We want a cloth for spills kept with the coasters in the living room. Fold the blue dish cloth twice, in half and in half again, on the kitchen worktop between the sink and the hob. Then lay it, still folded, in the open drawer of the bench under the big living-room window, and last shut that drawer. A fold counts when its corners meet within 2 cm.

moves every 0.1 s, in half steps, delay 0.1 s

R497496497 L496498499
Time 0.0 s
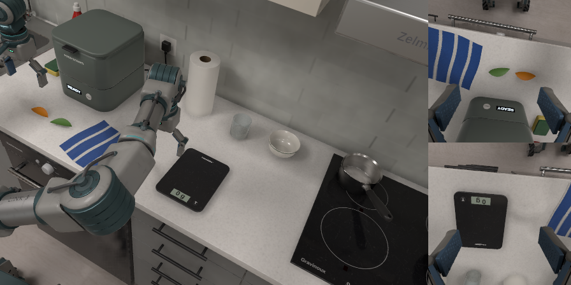C546 R488675411500600500406500535096e468627333 L387670461500600500406500535096e308629462

B500497499
B500488497
B499475494
B498462491
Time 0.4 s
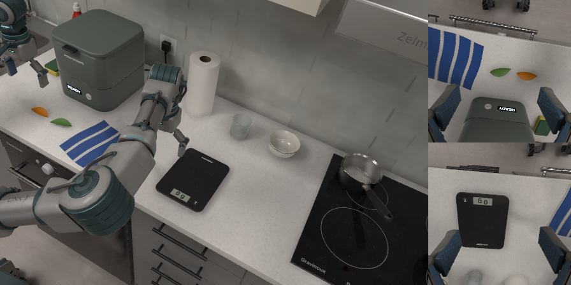C546 R491674409501600499407501536096e472628330 L390670460500600500407500536096e314629460

B498452488
B498445486
B497440485
B497437484
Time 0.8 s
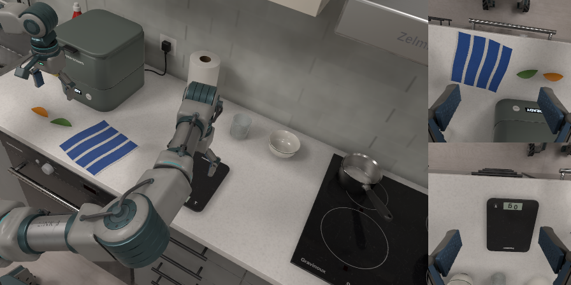C546 R517675391500600500408500540096e492628315 L418670446499600500408499540096e341629451

B497437484
B497440484
B497444485
L490496502 B497450487
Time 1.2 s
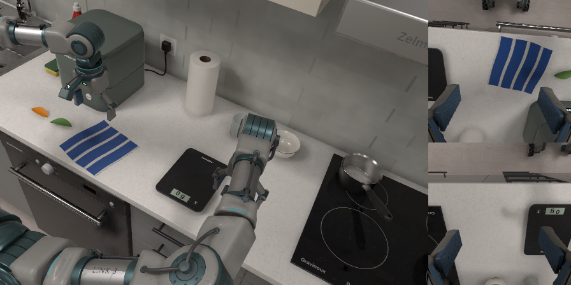C546 R543675371499600500410499544096e514627296 L447670431499600500410499544096e367629440

B498459490
B499470492
B499482495
hold
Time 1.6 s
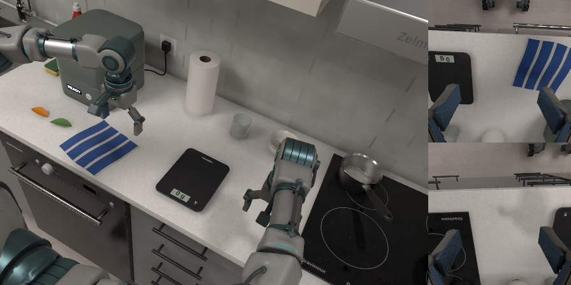C546 R556675360499600500411499546096e525626287 L462670422499600501411499547096e380629434

hold
R487492505
hold
hold
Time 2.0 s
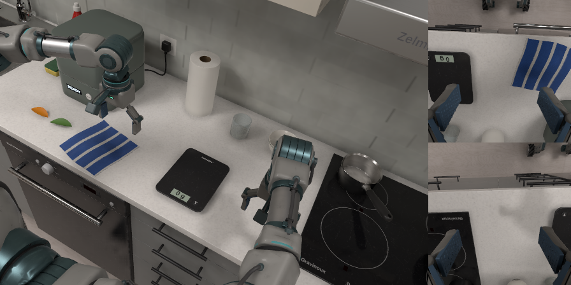C546 R553674362500600500411500546096e524626287 L459670424500600500411500546096e380629435

hold
L505498494 B500500500
R501498493
R498496493501502499500
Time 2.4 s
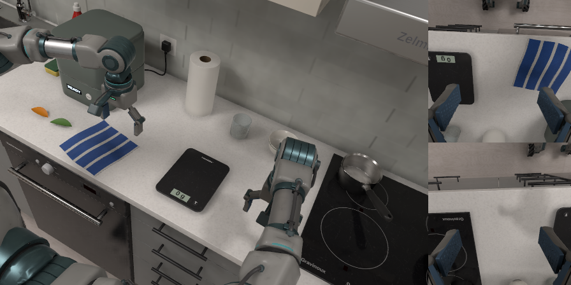C546 R555675361499600500411499546096e525627286 L461670423499600500412499547096e382629434

R499496489501504499500
R505498480501504501500e499508489
R509502473503506503500e499510483
R511506467503508503500e500518476 L497496497
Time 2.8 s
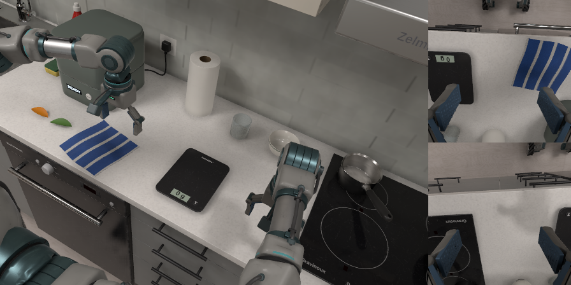C546 R556676357499600502413498549096e525630283 L460670423500600500411500546096e381629434

R511510464506508503500e500524470
R510516463504508504500e501530472
R510520463504508504500e503534473
R507526466505508507500e503540473
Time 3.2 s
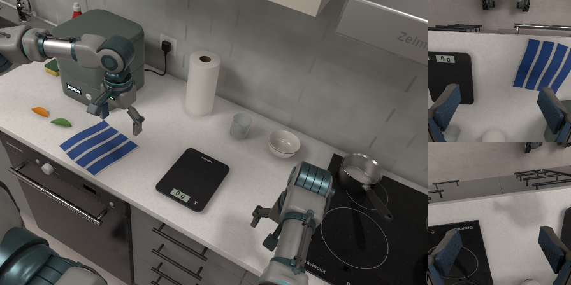C546 R560679350496600506416493554096e525637275 L460670423500600500411500547096e381629434

R503530470506506508500e503542476
R499536477506504508500e505548480
R494540489508502510500e509552490
R489546501506500511500e513560498
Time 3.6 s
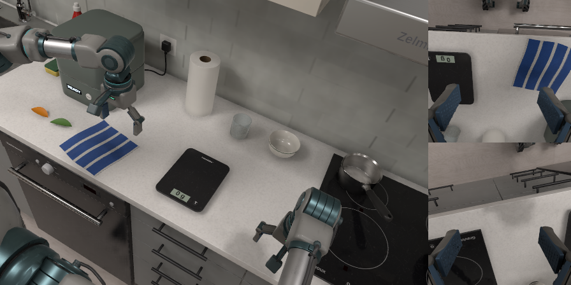C546 R560688345489599512419484556096e526647270 L460670423500600500411499546096e381629434

R481548512506498511500e516568506
R473550527506496511500e518570513
R464546543506492511500e520568526
R456544557506490511500e522568539
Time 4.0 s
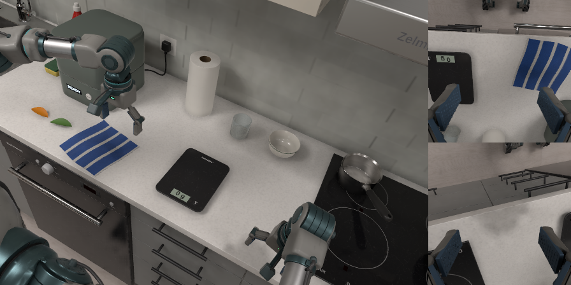C546 R556699351480597517419474553096e529660273 L460670423499600500411499546096e381629434

R450540570506488511500e522562550 Le508502497
R443530578505486510500e524550563
R433520588502482507500e523540573
R431512588500480503500e521526578
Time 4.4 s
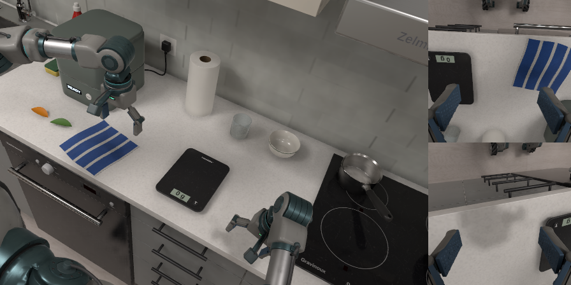C546 R544707368471594516416467543096e533671285 L460670423499600500411499547096e381629434

R432500584501480499500e516512574
R431492578501480496500e513500574
R435486571498480493500e511492577
R439482564498480490500e508480575
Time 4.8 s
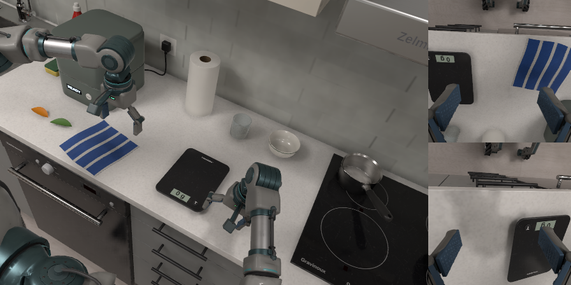C546 R529706385471595511410470530096e536671302 L460670423499600500411499546096e381629434

R443478556498482487500e505470566
R448476548497484486500e500466568
R454474542496486483500e497462562
R461474534496486483500e495458553
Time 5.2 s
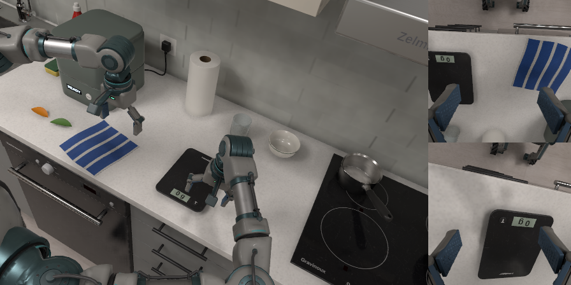C546 R519702396481598505404480519096e536664316 L460669423500600500411499546096e381629434

R467476527496488483500e495462544
R474476522498492485500e490460537
R480478517498494485500e492464530
R484480512498494487500e491470527
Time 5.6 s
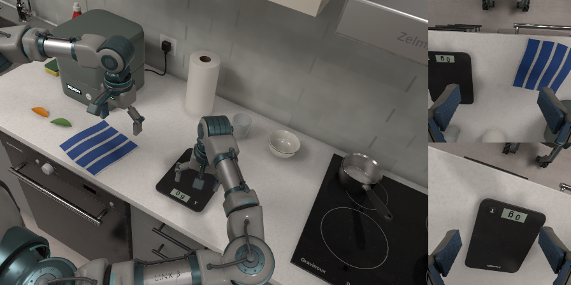C546 R513698401493600501401493512096e535655324 L460670423499600500411499546096e382629434

R486482509499494489500e492474520
R489488506498496490500e494480516
R493490502e496490510
R496492502500500497500e498496509
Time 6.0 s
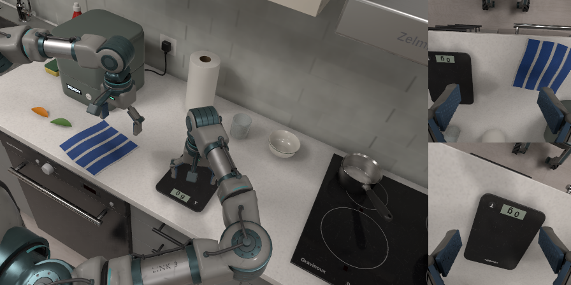C546 R511696403499600500400499509096e533650327 L460670423499600500411499547096e382629434

Re499498504
hold
hold
hold
hold
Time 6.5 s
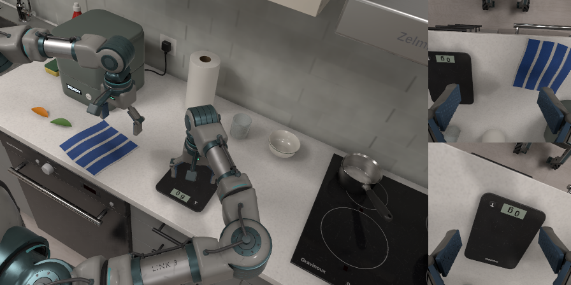C546 R511696403500600500400500509096e533650327 L460670423499600500411499546096e382629434

R496496499
R494494497
R494492497
R496494499
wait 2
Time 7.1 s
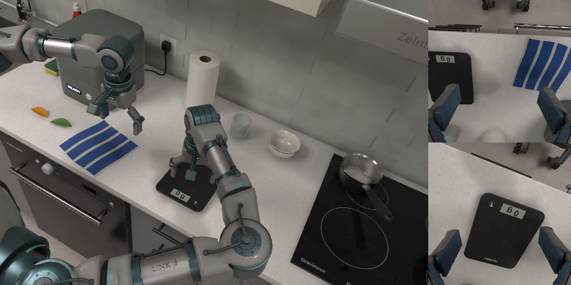C546 R511695403500600500400500509096e533649327 L460670423499600500411499546096e382629434

R486500506500494500460 L489504506500508500460
R472504515500488500460 L480512517500518500460
R457506523501484501460 L469518526500526500460
R449508529503480500460 L463522531500532497460
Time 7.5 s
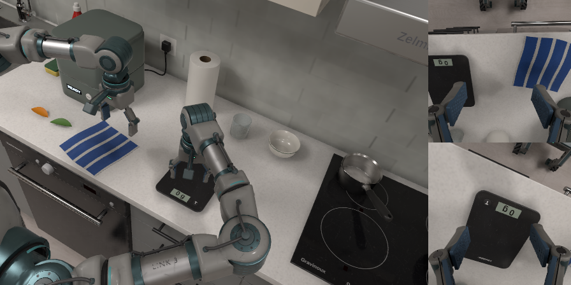C546 R506696406499600500400499502058e532650331 L457672426499600500418499557065e378631436

R445510531503478500477 L462526533500536497471
R445510531501478501500 L462524533500536500500
R448510531501478501500 L462524533500536500500
R448508531503478500500 L465524533500536500500
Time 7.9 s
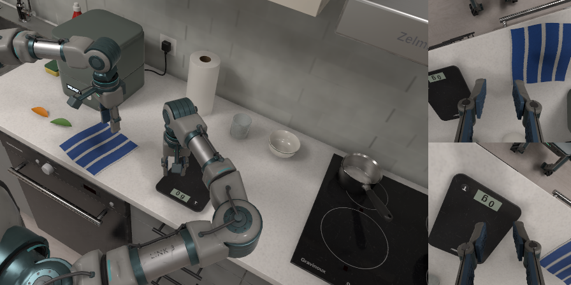C546 R495699413499600501401499485036e529651340 L449679434501600500436500577036e370637442

R448508531503478500500e480500546 L463526531500536500500
R448510531501478501500e479498543 L463524531501534501500e469520513
R446510529501478501500 L463526531501534501500e468518511
R446510529503478500500 L465524533501536499500
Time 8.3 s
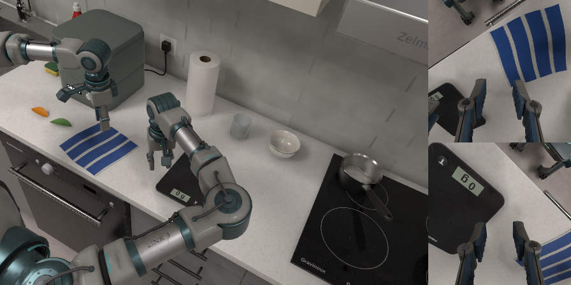C546 R484702420498600502405499469036e525650350 L441685441500600500459500591036e362642445

R448510531504478501500 L463526534501536499500
R448510531503478503500 L462526533500536500500
R448508528501478501500 L463524531500536500500
R450508528503478500500 L463524531500534500500
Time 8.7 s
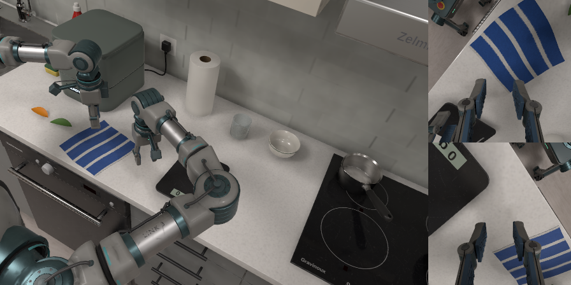C546 R473705427497600503412499453036e519652359 L434691449501600500485500599036e354647447

R460508523503478500500 L466522531500534500500
R471506517503478500500 L469522528500536500500
R474506514503478500500 L474518522501536499500
R471508517501480501500 L480514517503536500500e485512502
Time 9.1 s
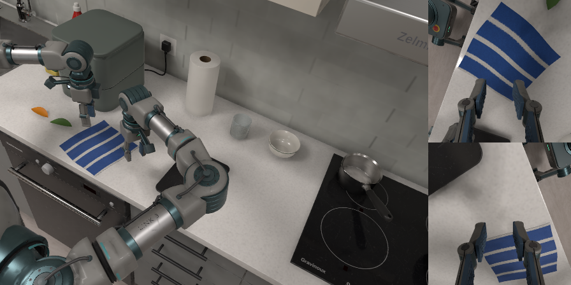C546 R465707431496600504421500439036e515654365 L427696455501600499512501599036e347652448

R464516524501484501500 L481516518501536501500e486508501
R459522530501486501500e465510538 L481524524500534500500
R459528536503486500500 L475546537500534500500
R462530539503488500500 L471564549501534499500
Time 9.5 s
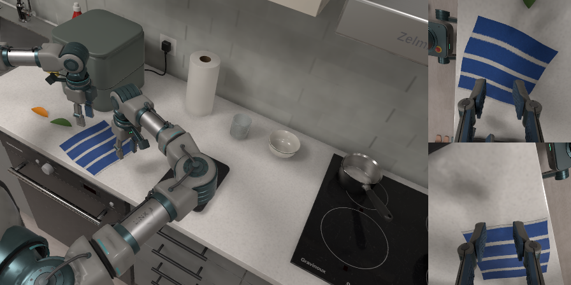C546 R457712438495600504428499430036e508656372 L423703461501600499538500592036e343655449

R465536536501486501500 L478574551501534499500
R468536536501486501500 L488572543501532499500
R477528528503488500500 L496556529500526500500
R485520519503490500500 L499536518501520501500
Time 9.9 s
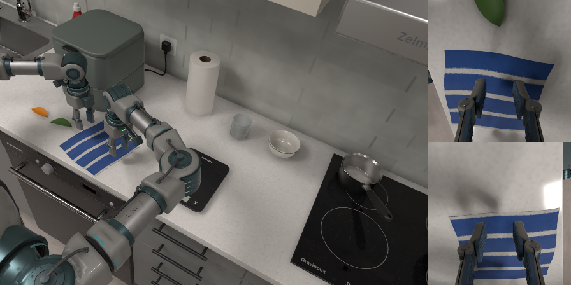C546 R450720446494600504436499423036e500661379 L419719471501600498559501581036e342664449

R493508507 L502514507503512500500
hold
R501496496
hold
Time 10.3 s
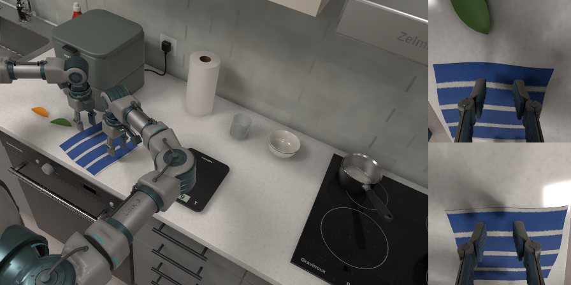C546 R449721448494600504437500422036e499662380 L419721472501600499563500578036e342665449

hold
hold
R503498494
R505498494 L500494494
hold
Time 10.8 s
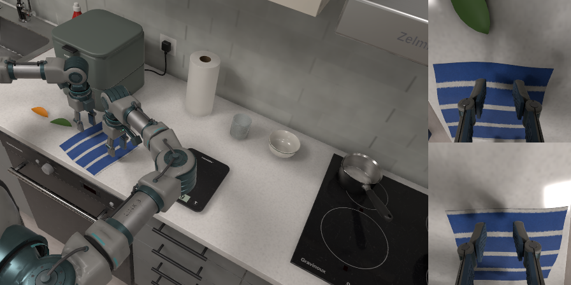C546 R450721447494600505437500422036e500662379 L419721472501600499563500578036e342665449

hold
hold
R497512494 L499514499
R494528492501500501500 L497532500e503512500
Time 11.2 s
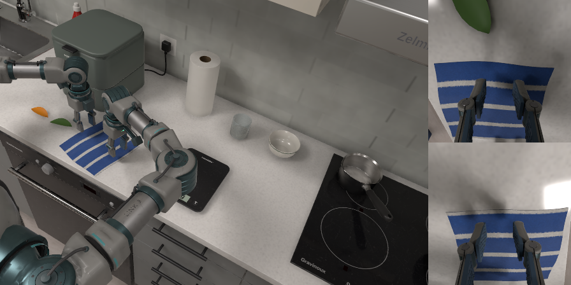C546 R450723447494600505437500422036e500663379 L419722472501600499563500578036e342665449

R494528492 L497532500
R495518493 L497522500
R497508494 L499510499
hold
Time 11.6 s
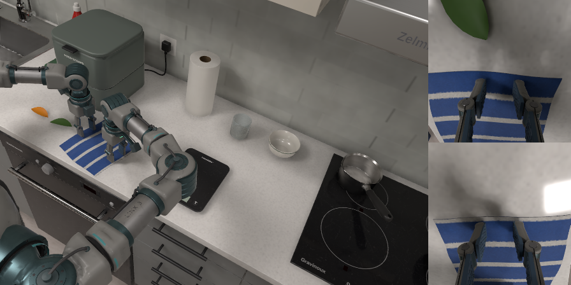C546 R448728446494600505437500422036e500665379 L418728473501600499563500578036e341667449

hold
hold
R500500497 L503498497
R500502497 L501502496
R501502499 L500504497
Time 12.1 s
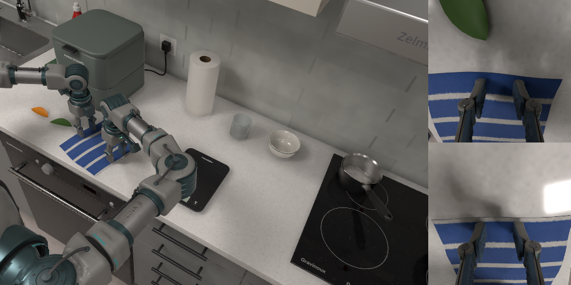C546 R448728446493600505437500422036e500666379 L418728473501600499563500578036e342667449

R503502497 L500504497
R501504496 L500504497
R500506497
L501504499499500499500
